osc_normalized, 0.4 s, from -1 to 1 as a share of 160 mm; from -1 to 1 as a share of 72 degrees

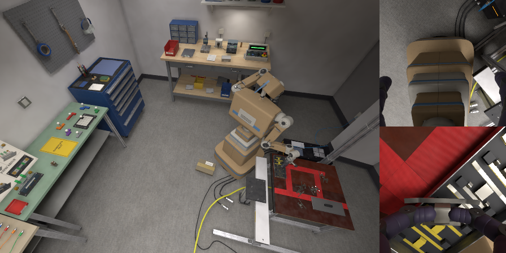R 17 -494 43, 0 -1 -100, -99 14 0, 13, tips 0 -16 130, 0 14 131. L 283 -26 337, 0 0 -100, 0 -100 0, 126, tips 0 75 146, 0 -74 147. Base. Camera -1148 -536 1673, 36 51 -78, 79 -61 -4

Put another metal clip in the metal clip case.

[0.051, 0.225, -0.006, 0.006, -0.001, -0.427, 1.00, 0.000, 0.000, 0.000, 0.000, 0.000, 0.000, 0.000, 0.000, 0.000, 0.000, 0.000, 0.000, -1.00, 0.000, 0.000, 0.000, 0.000, 0.000, 0.000, 0.000, 0.000, 0.000]
